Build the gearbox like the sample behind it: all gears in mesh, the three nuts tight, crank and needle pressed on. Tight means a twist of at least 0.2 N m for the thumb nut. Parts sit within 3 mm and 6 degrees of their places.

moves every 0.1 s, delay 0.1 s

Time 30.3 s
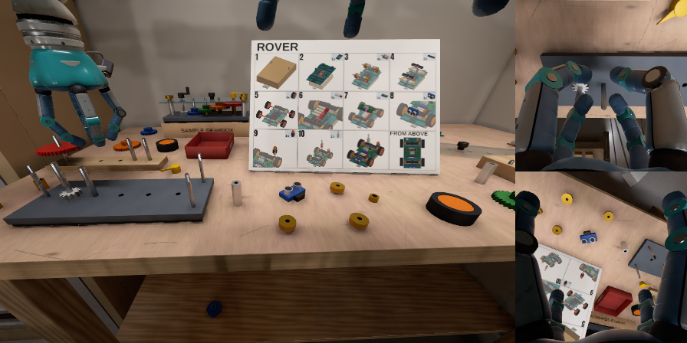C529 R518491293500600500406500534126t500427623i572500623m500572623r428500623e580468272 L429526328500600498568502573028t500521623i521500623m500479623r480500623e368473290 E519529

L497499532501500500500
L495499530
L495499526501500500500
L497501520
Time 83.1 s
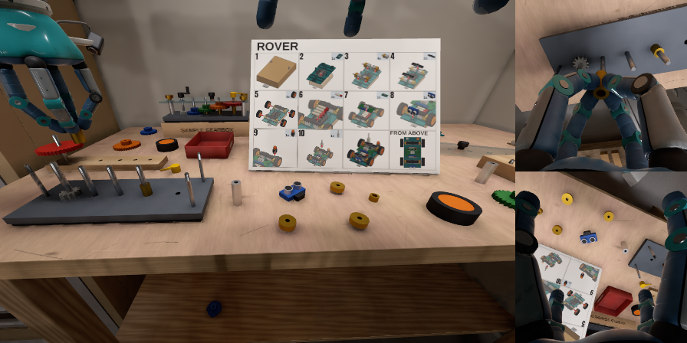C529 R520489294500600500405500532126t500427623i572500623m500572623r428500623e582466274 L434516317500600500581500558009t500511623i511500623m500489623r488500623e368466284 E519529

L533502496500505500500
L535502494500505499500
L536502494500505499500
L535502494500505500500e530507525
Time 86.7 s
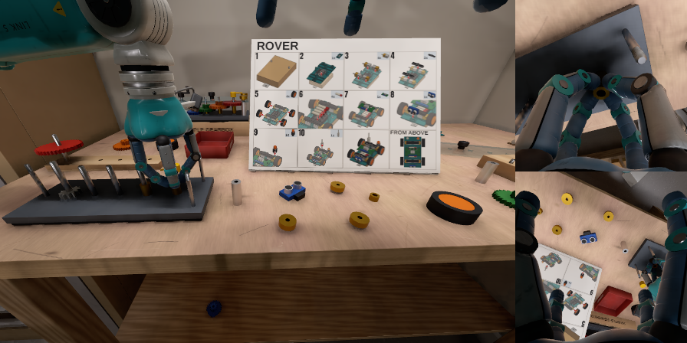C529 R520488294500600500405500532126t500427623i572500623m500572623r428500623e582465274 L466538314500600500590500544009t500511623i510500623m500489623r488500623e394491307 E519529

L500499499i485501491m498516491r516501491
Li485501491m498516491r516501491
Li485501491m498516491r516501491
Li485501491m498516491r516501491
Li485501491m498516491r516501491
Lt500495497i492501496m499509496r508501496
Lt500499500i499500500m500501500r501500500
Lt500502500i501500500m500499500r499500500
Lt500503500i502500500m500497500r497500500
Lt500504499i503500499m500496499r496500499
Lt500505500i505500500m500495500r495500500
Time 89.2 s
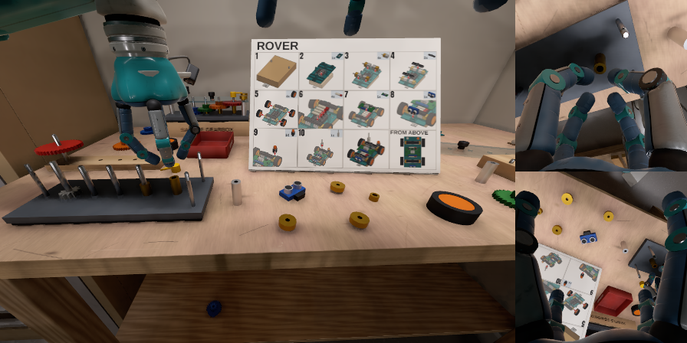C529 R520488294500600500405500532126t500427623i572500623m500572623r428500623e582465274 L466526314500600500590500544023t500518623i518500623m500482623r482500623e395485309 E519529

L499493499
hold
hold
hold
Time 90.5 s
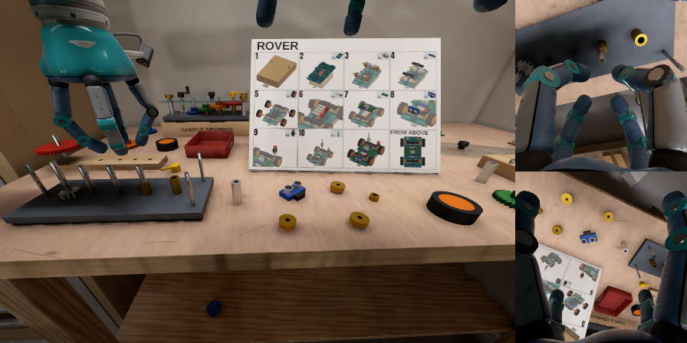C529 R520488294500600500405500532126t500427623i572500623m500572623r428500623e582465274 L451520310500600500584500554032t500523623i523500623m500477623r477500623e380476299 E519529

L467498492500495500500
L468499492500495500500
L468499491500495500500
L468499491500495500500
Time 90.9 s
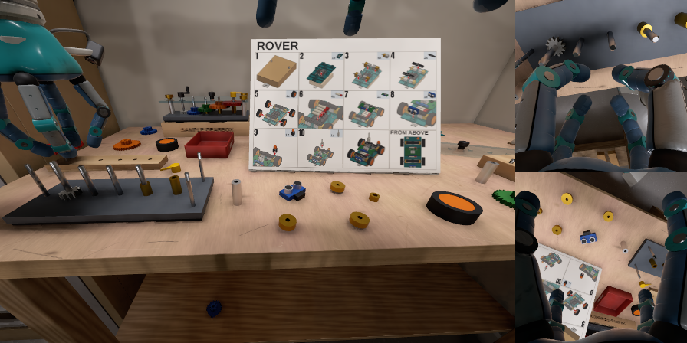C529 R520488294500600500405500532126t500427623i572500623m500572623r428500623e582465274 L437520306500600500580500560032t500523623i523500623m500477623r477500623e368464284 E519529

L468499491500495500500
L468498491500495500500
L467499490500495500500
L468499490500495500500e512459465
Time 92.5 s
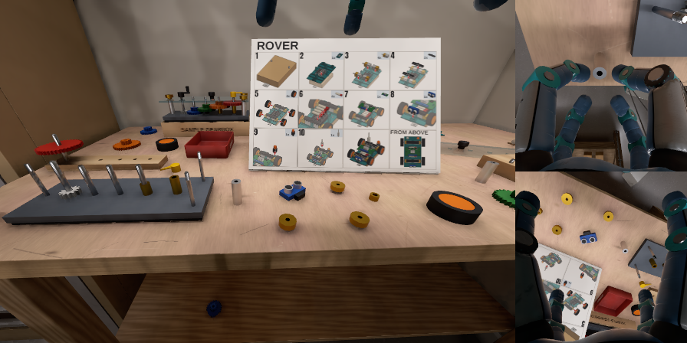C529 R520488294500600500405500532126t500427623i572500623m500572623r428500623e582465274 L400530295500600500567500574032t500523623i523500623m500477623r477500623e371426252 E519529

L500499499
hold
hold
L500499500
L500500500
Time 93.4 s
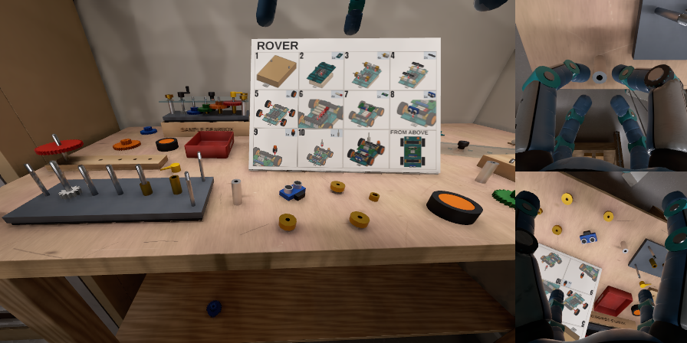C529 R520488294500600500405500532126t500427623i572500623m500572623r428500623e582465274 L400533295500600500567500574032t500523623i523500623m500477623r477500623e370427254 E519529

L499508499
L499508499
L500507500
L500505500
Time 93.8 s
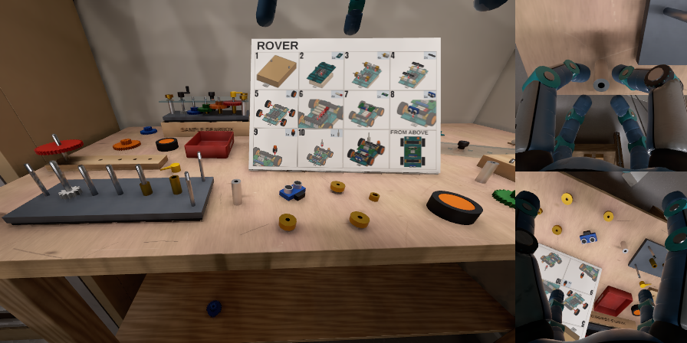C529 R520488294500600500405500532126t500427623i572500623m500572623r428500623e582465274 L399537295500600500567500574032t500523623i523500623m500477623r477500623e369430256 E519529

L500503500
L500502499
hold
hold
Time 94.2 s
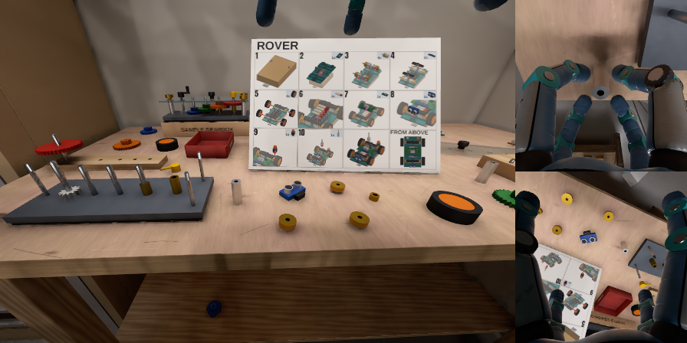C529 R520488294500600500405500532126t500427623i572500623m500572623r428500623e582465274 L399539295500600500567500574032t500523623i523500623m500477623r477500623e368432258 E519529

L500498500
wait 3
Lt500495500i495500500m500505500r505500500
hold
Lt500495500i495500500m500506500r505500500
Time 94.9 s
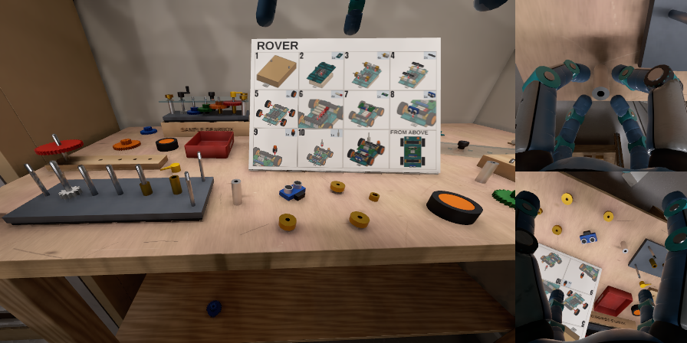C529 R520488294500600500405500532126t500427623i572500623m500572623r428500623e582465274 L399539295500600500567500574031t500522623i522500623m500478623r478500623e368432258 E519529

Lt500495500i495500500m500506500r505500500
Lt500495500i495500500m500506500r505500500
Lt500495500i495500500m500506500r505500500
Lt500495500i495500500m500506500r506500500
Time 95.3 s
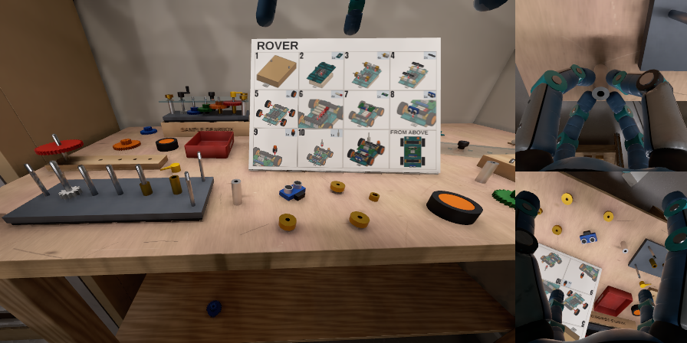C529 R520488294500600500405500532126t500427623i572500623m500572623r428500623e582465274 L399539295500600500567500574017t500515623i516500623m500485624r484500623e368432258 E519529

Lt500501500i494500500m500502499r506500500
Lt500499499i498500499m500503498r502500499
Lt500494497i492500496m500510495r507500496
Lt500489495i487500492m500515492r513500492
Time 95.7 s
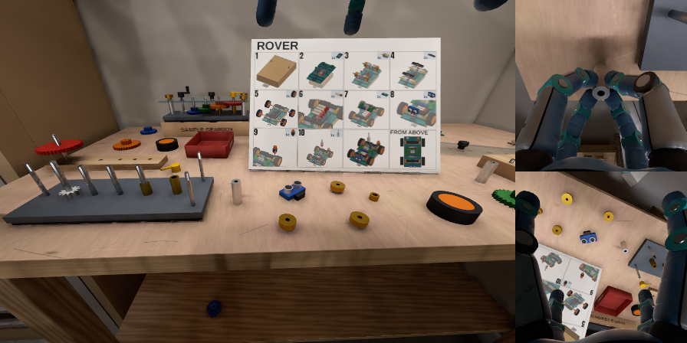C529 R520488294500600500405500532126t500427623i572500623m500572623r428500623e582465274 L399539295500600500567500574014t500514623i513500624m500487624r487500624e368432258 E519529

Lt500487494i483500490m500518490r517500490
hold
Lt500489494
L500498499
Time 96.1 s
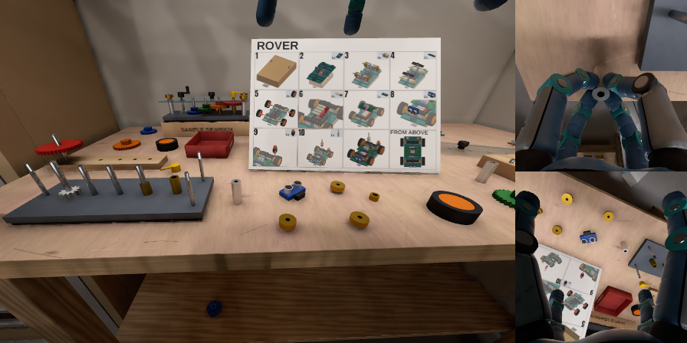C529 R520488294500600500405500532126t500427623i572500623m500572623r428500623e582465274 L399539295500600500567500574010t500512623i512500623m500488623r488500623e368432258 E519529

L500496499
L500493500
L500488500
L501483499
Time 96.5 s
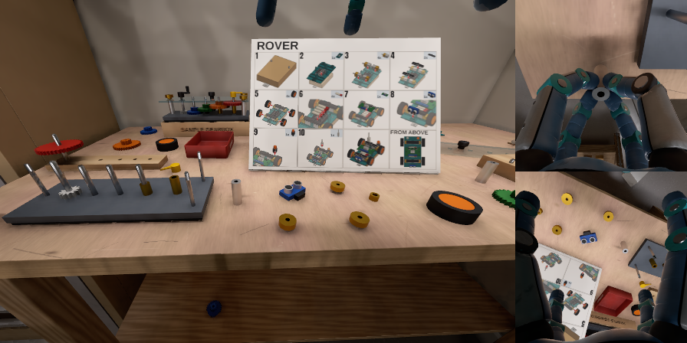C529 R520488294500600500405500532126t500427623i572500623m500572623r428500623e582465274 L399538295500600500567500575010t500512623i512500623m500488623r488500623e369431257 E519529

L501477499
L501472500
L501469501
L503469502
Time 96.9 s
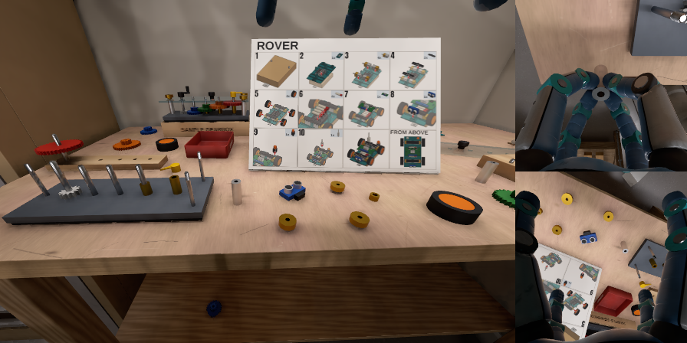C529 R520488294500600500405500532126t500427623i572500623m500572623r428500623e582465274 L400528295500600501567500574010t500511623i512500623m500488623r488500623e372425252 E519529

L505473504
L508479509
L511486514
L515492518
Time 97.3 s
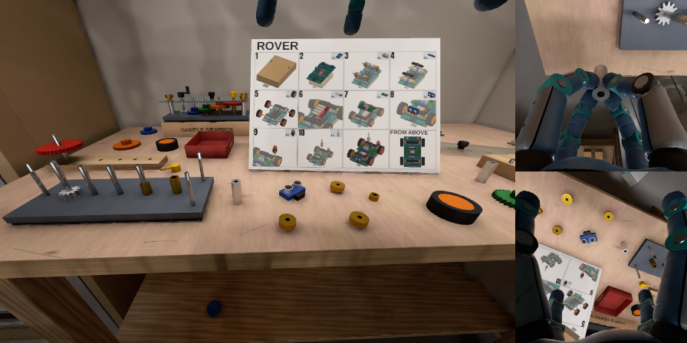C529 R520488294500600500405500532126t500427623i572500623m500572623r428500623e582465274 L403517299500600501567500574010t500511623i512500623m500488623r489500623e374422247 E519529

L517494520
L517495521
L515496518
L513497514
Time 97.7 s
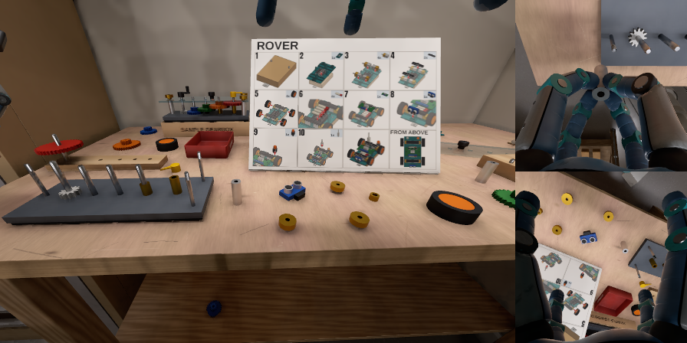C529 R520488294500600500405500532126t500427623i572500623m500572623r428500623e582465274 L410516307500600500567500574010t500511623i512500623m500488623r489500623e370429255 E519529

L509500510
L505503506
L502504502
L500503499
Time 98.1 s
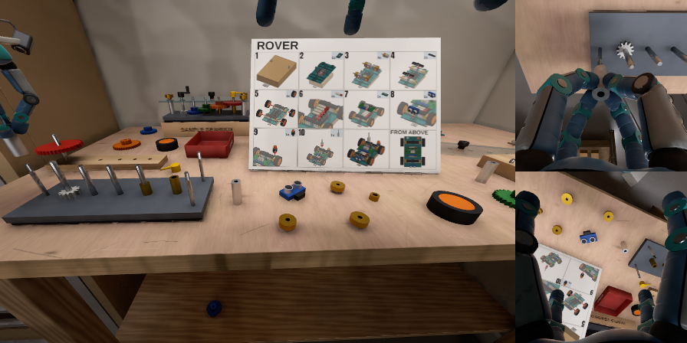C529 R520488294500600500405500532126t500427623i572500623m500572623r428500623e582465274 L413517311500600500567500575010t500511623i512500623m500488623r489500623e367436262 E519529

L500502498
L500501499
hold
hold
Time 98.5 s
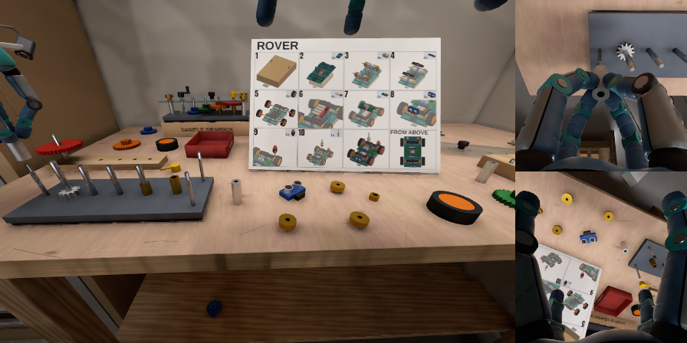C529 R520488294500600500405500532126t500427623i572500623m500572623r428500623e582465274 L413518311500600500567500574010t500511623i512500623m500488623r489500623e367437263 E519529

hold
L499499499
L499500499
L499501499
L499501499501500500500
L499501499
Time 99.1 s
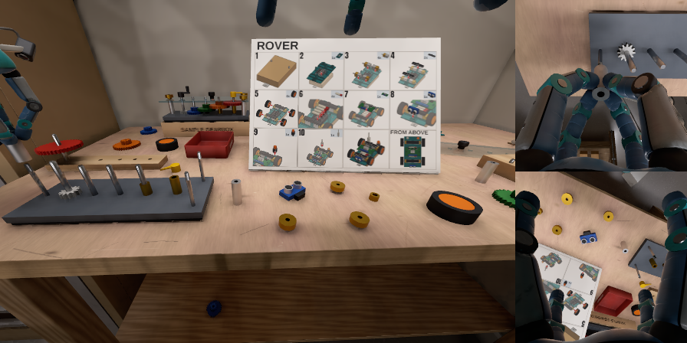C529 R520488294500600500405500532126t500427623i572500623m500572623r428500623e582465274 L413519311500600500567500574010t500511623i512500623m500488623r489500623e367437263 E519529

L499500499501500500500
hold
hold
hold
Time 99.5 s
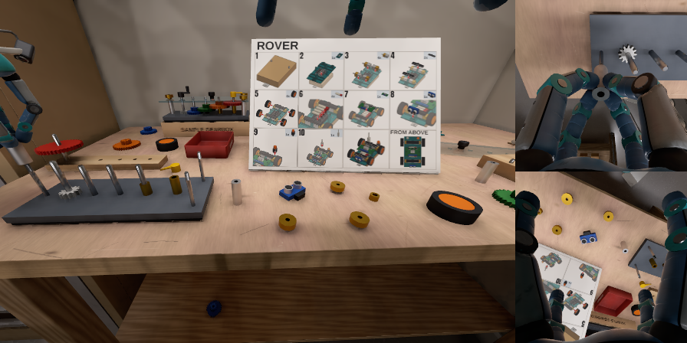C529 R520488294500600500405500532126t500427623i572500623m500572623r428500623e582465274 L412520311500600502567499574010t500511623i512500623m500488623r489500623e367436263 E519529

L500499499
hold
L500500499
hold
L500500500
L500501500t500488493m500516491
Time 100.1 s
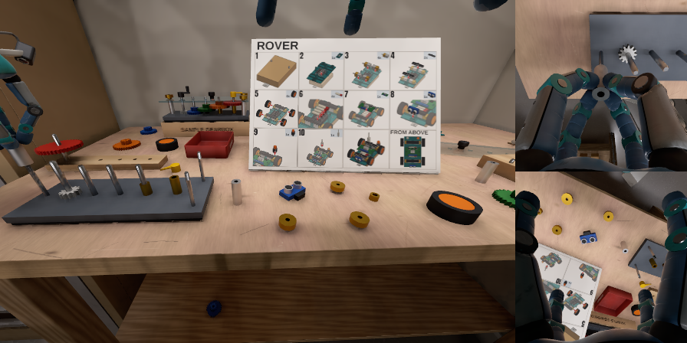C529 R520488294500600500405500532126t500427623i572500623m500572623r428500623e582465274 L413520311500600502567499574010t500511623i512500623m500488623r489500623e367437263 E519529

L500501500
L500501499
L500501498
hold
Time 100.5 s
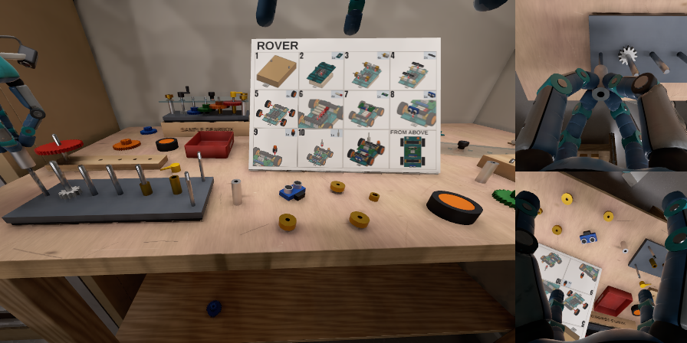C529 R520488294500600500405500532126t500427623i572500623m500572623r428500623e582465274 L413521311500600502567499574010t500511623i512500623m500488623r489500623e366438263 E519529

L500500499
hold
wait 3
L500499499
L499502499
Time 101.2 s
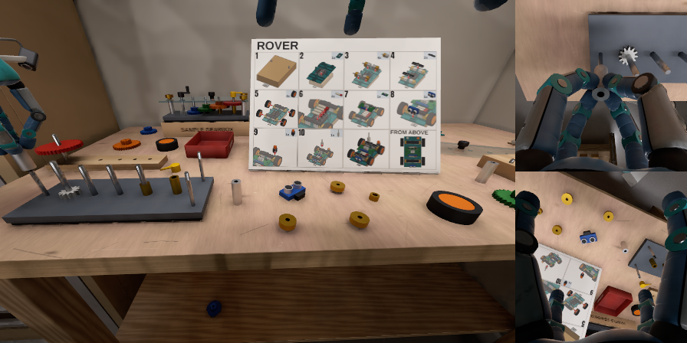C529 R520488294500600500405500532126t500427623i572500623m500572623r428500623e582465274 L413522311500600502567499574010t500511623i512500623m500488623r489500623e366438264 E519529

L499504499
L500506499
L500507499
L500507499
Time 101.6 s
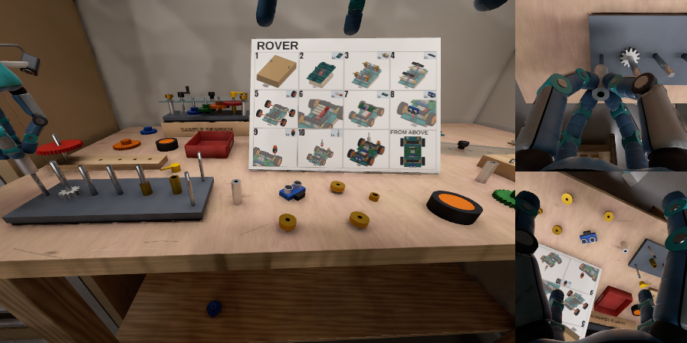C529 R520488294500600500405500532126t500427623i572500623m500572623r428500623e582465274 L413524311500600502567499574010t500511623i512500623m500488623r489500623e366439264 E519529

L500508499
L500508499
L500508499
L500508498
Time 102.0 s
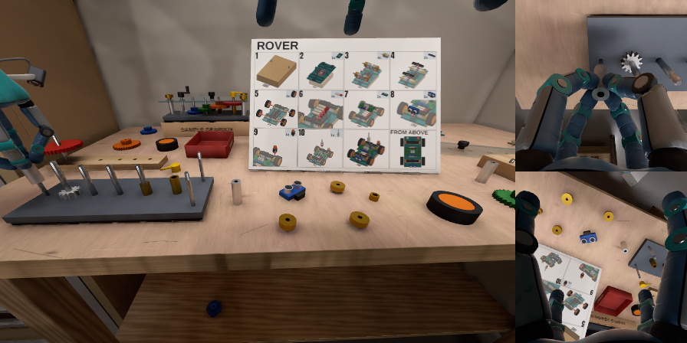C529 R520488294500600500405500532126t500427623i572500623m500572623r428500623e582465274 L413528311500600502567499574010t500511623i512500623m500488623r489500623e365442266 E519529

L500508498
L500508498
L500507499
L500505499
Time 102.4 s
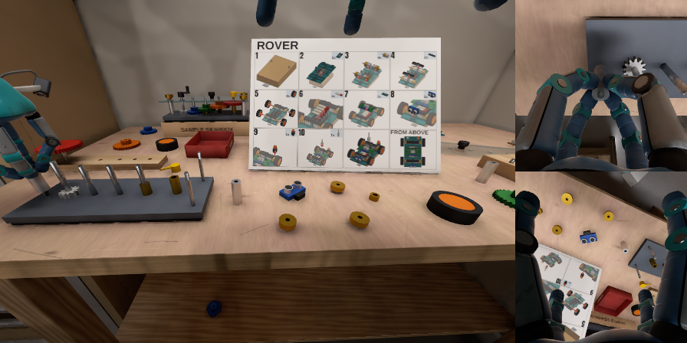C529 R520488294500600500405500532126t500427623i572500623m500572623r428500623e582465274 L413533311500600502567499574010t500511623i512500623m500488623r489500623e364445268 E519529

L499503499
L499501499
L500500499
hold
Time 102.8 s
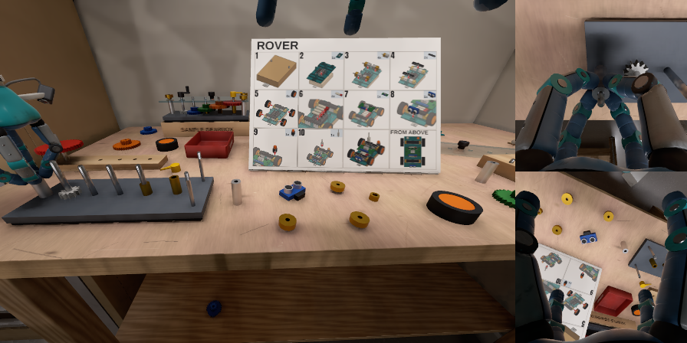C529 R520488294500600500405500532126t500427623i572500623m500572623r428500623e582465274 L413535311500600502567499574010t500511623i512500623m500488623r489500623e364447268 E519529

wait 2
Lt500494497i491500496m500508496r508500496
Lt500501500i499500500m500501500r501500500
Lt500501500i501500500m500499500r499500500
Lt500502500i503500500m500497500r497500500
Lt500503499i503500499m500496499r496500499
Lt500507500i507500500m500492500r493500500
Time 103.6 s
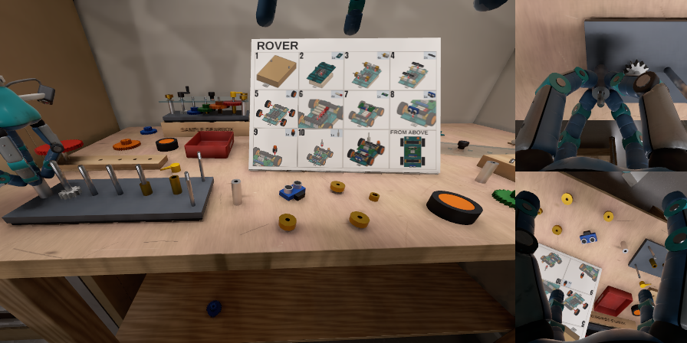C529 R520488294500600500405500532126t500427623i572500623m500572623r428500623e582465274 L413535311500600502567499574014t500514623i514500623m500487624r487500623e364447269 E519529

Li506500500
Lm500496500
hold
Lr499500500
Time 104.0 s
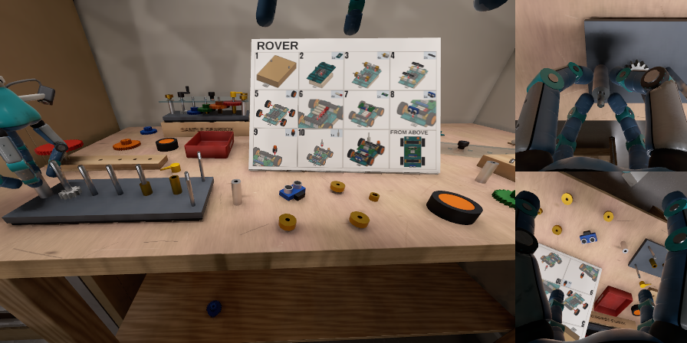C529 R520488294500600500405500532126t500427623i572500623m500572623r428500623e582465274 L413535311500600502567499574027t500521623i520500623m500480623r480500623e364447269 E519529

Lr499500500
hold
L500497500
L499494499
L499488499
L500482499
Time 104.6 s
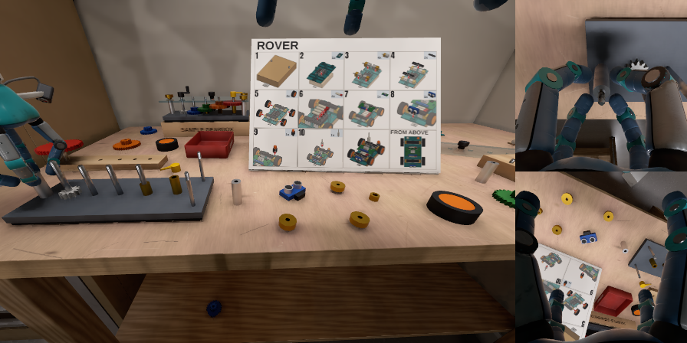C529 R520488294500600500405500532126t500427623i572500623m500572623r428500623e582465274 L412534311500600502567499574027t500521623i521500623m500480623r479500623e364447268 E519529

L500479499
L500478498
L501481498
L501486499
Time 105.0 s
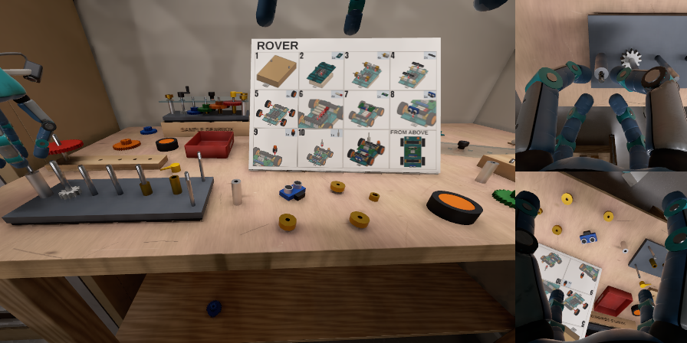C529 R520488294500600500405500532126t500427623i572500623m500572623r428500623e582465274 L413525311500600502567499574027t500521623i521500623m500480623r479500623e366440265 E519529

L500492499
hold
hold
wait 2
L499497502500499500500t500504500i504500500m500496500r496500500
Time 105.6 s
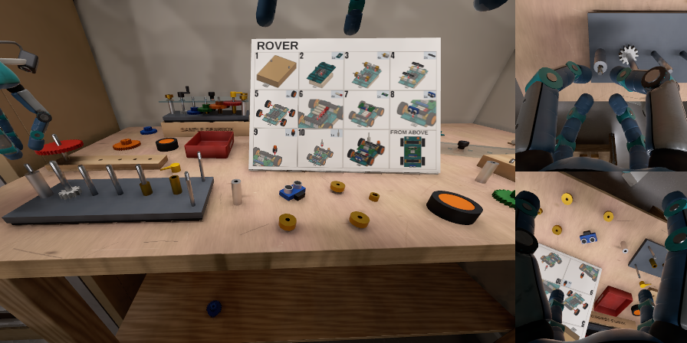C529 R520488294500600500405500532126t500427623i572500623m500572623r428500623e582465274 L413523310500600502567499574027t500521623i521500623m500480623r479500623e366438264 E519529

L499494505500497500500t500509500i509500500m500491500r491500500
L499490510500493500500m500491500
L498487515499489500500
L497486520499486500500
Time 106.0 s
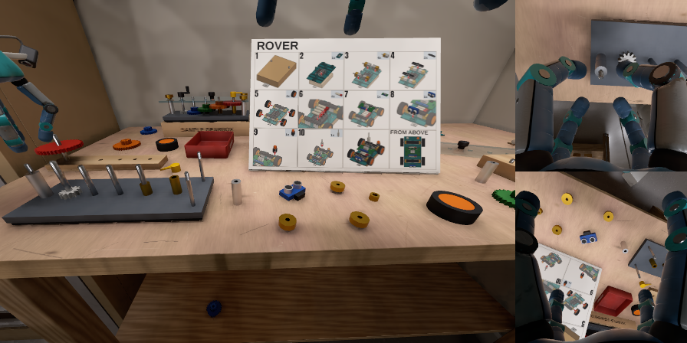C529 R520488294500600500405500532126t500427623i572500623m500572623r428500623e582465274 L412520314500600501561499579043t500529623i528500623m500472623r472500623e366439264 E519529

L496487522499484500500
L496489522499483500500
L496491522500482500500
L496494522501482500500
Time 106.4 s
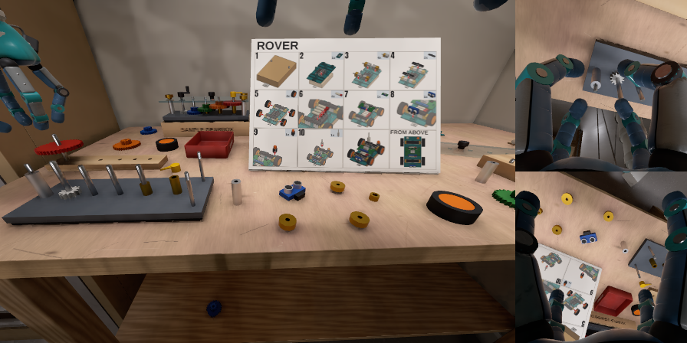C529 R520488294500600500405500532126t500427623i572500623m500572623r428500623e582465274 L411516323500600500540500592046t500530623i530500623m500470623r471500623e364447269 E519529

L496496521500483500500
L497497521500483500500
L497499521500482501500
L497498521500482501500
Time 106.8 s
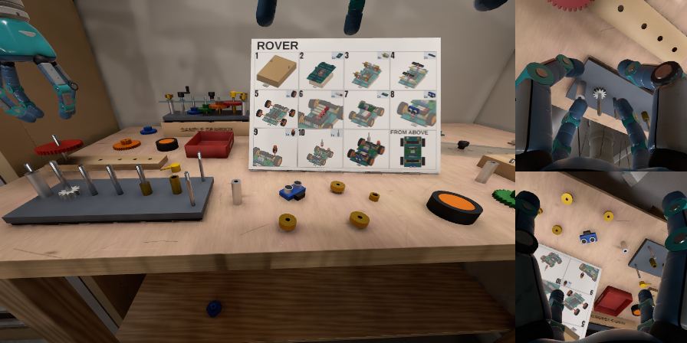C529 R520488294500600500405500532126t500427623i572500623m500572623r428500623e582465274 L409515333500600500514500599046t500530623i530500623m500470623r470500623e364456275 E519529

L498497522500482500500e506513515
L498497522501482500500e507511515
L497497522501483500500
L497497521500483500500
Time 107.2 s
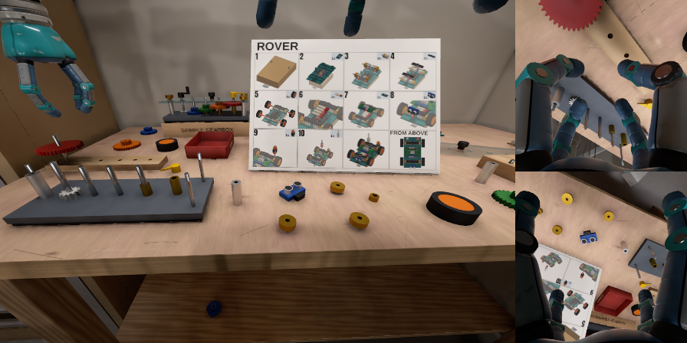C529 R520488294500600500405500532126t500427623i572500623m500572623r428500623e582466274 L408515343500600500486500599046t500530623i530500623m500470623r470500623e367464282 E519529

L497497521500482500500
L497498521500482500500
L496498521501483501500
L496498521501483501500
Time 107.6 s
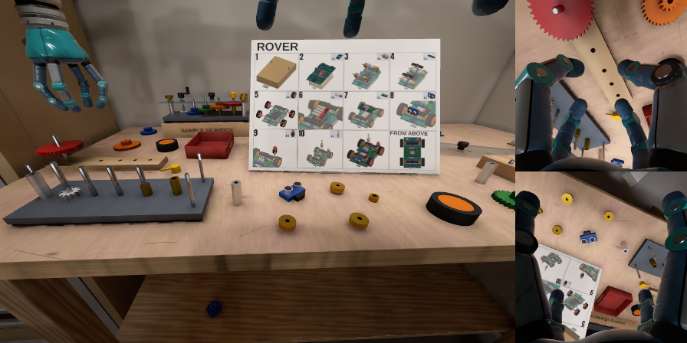C529 R518491293500600500406500534126t500427623i572500623m500572623r428500623e580468272 L405517354500600499462501593046t500530623i530500623m500470623r470500623e368471291 E519529

L496497521500482500500
L495497521500482500500
L495497520500483500500
L497497517501486500500
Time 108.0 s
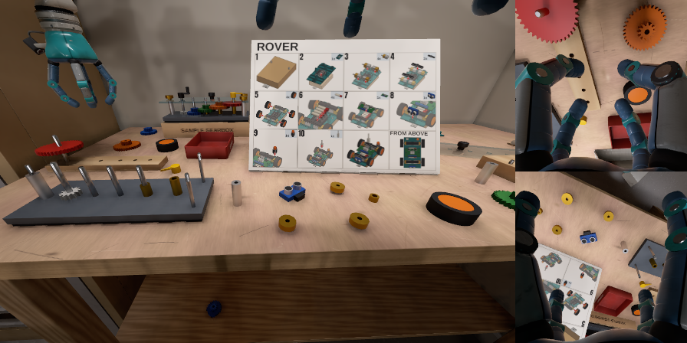C529 R518491293500600500406500534126t500427623i572500623m500572623r428500623e580468272 L403516363500600499439501579046t500530623i530500623m500470623r470500623e374474297 E519529

L498497514501488500500
L499497509500492500500
L499497505500496501500
hold
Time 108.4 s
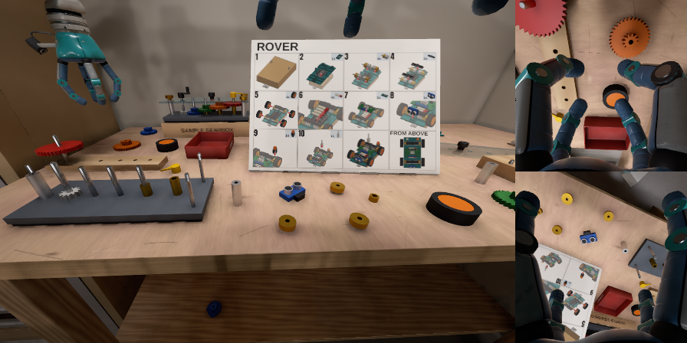C529 R518491293500600500406500534126t500427623i572500623m500572623r428500623e580468272 L403516369500600499427501569046t500530623i530500623m500470623r470500623e379475301 E519529

L500498499501499500500
hold
hold
E501502
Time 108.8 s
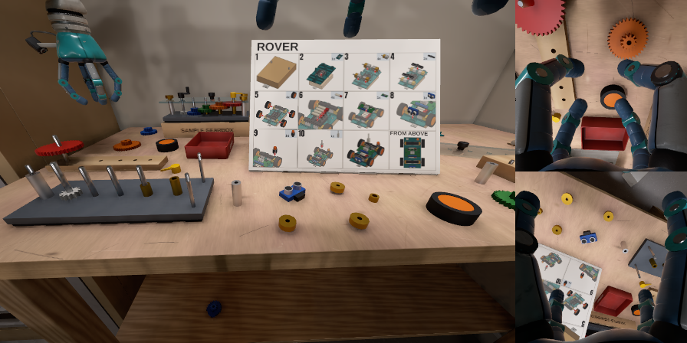C529 R518491293500600500406500534126t500427623i572500623m500572623r428500623e580468272 L403516369500600500426500568046t500530623i530500623m500470623r470500623e379475302 E519529

E510519
E526548
E542578
E551596
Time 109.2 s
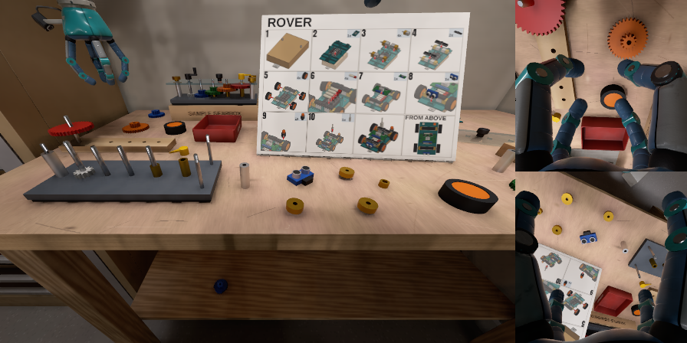C533 R517489292500600500407500537126t500427623i572500623m500572623r428500623e579466269 L406514373500600500429500571046t500530623i530500623m500470623r470500623e379473307 E523535

E549592
E536567
hold
hold
